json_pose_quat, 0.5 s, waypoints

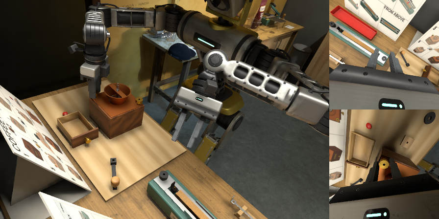R 464 -165 129, 1 0 -100, -84 -55 0, 30. L 462 225 216, 63 23 -74, 34 -94 0, 30. Base. Camera 854 452 643, -63 -49 -61, -70 70 16
{"right": {"position": [0.464, -0.165, 0.129], "rotation": [0.000, -0.880, 0.475, -0.004], "gripper": 0.030}, "left": {"position": [0.462, 0.225, 0.216], "rotation": [0.060, -0.919, -0.164, -0.355], "gripper": 0.030}, "base": [0.000, 0.000, 0.000]}

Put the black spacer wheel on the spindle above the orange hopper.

{"right": {"position": [0.463, -0.165, 0.162], "rotation": [0.001, -0.880, 0.474, -0.004]}, "left": {"rotation": [0.060, -0.919, -0.163, -0.354]}}
